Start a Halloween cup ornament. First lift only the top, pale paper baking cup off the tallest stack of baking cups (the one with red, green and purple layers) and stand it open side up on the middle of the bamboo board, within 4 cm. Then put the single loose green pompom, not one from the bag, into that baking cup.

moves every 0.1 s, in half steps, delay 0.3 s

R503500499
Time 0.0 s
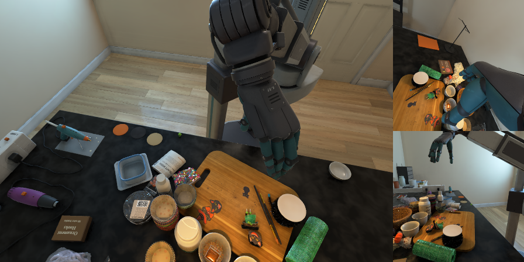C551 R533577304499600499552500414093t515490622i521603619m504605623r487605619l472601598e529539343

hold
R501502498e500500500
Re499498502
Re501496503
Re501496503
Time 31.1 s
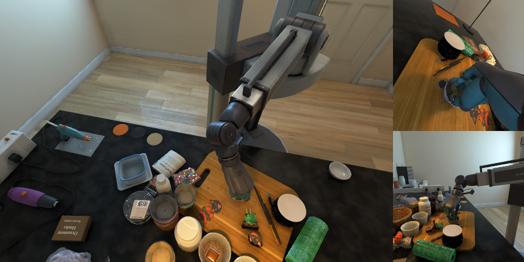C551 R535658314500600500553500415020t514530622i523564623m506565623r492530573l482530565e533604354

R500494500t501500500
R500484500m500500499l500501502
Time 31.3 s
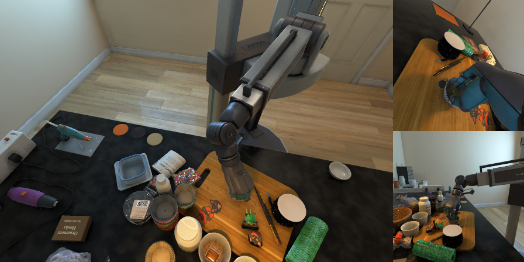C551 R535658314500600500553500415021t514529622i523565623m506566623r492530574l482531566e533604354

R501466498r500500501l500501502
R502448501
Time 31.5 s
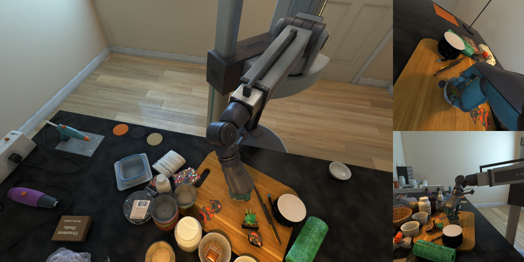C551 R535658314500600500553500415021t514529622i523565623m506566623r492531577l482532568e533604354

R496434507l500500501
R489422515
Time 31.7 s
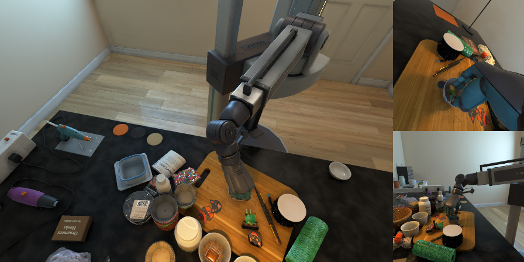C551 R535655314500600500553500415021t515529622i523565623m506566623r492531577l482532569e533602355

R484420521
R482426524
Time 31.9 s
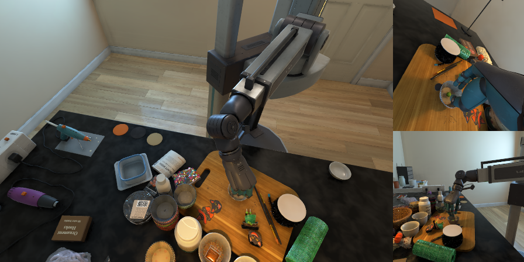C551 R535649314500600500553500415021t515529622i523565623m506566623r492531578l482533570e533598355

R485440519
R491462511
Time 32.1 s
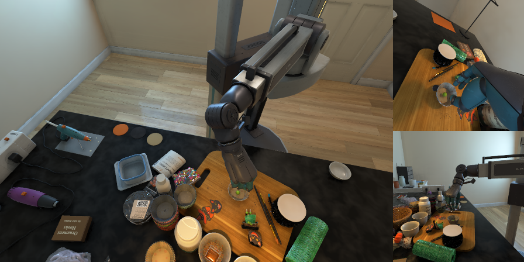C551 R533640316500600500553500415021t515529622i523565623m506566622r492531578l482532570e533591356

R494480506
hold
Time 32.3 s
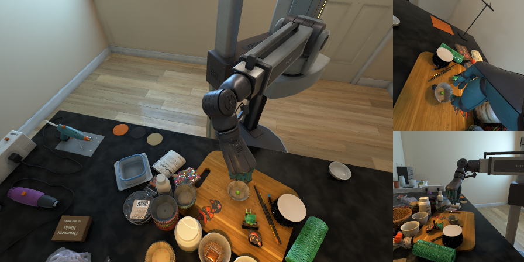C551 R531632319500600500553500415021t515529622i523565623m506566622r492531578l482532570e531584359

hold
hold
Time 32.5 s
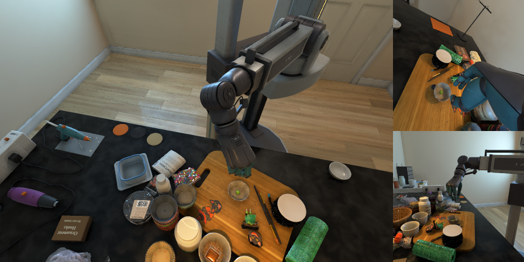C551 R530628320500600500553500415021t515529622i523565623m506566622r492531578l482532570e530580360

hold
hold
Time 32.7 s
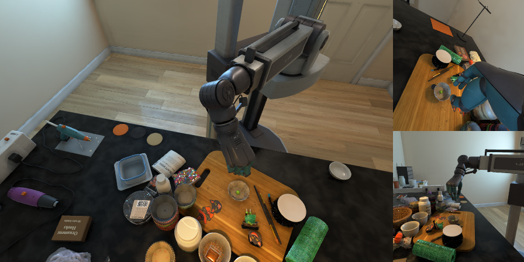C551 R530628320500600500553500415021t515529622i523565623m506566622r492531578l482532570e530580360

hold
hold
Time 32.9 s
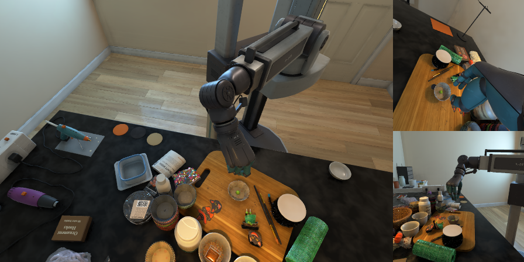C551 R530628320500600500553500415021t515529622i523565623m506566622r492531578l482532570e530580360

hold
hold
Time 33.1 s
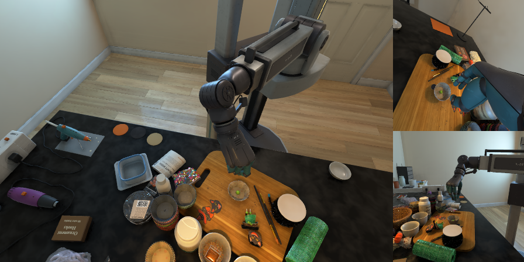C551 R530628320500600500553500415021t515529622i523565623m506566622r492531578l482532570e530580360

hold
hold
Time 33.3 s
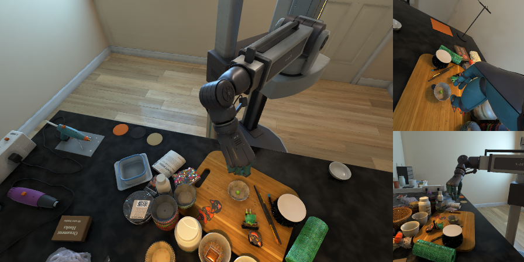C551 R530628320500600500553500415021t515529622i523565623m506566622r492531578l482532570e530580360

done
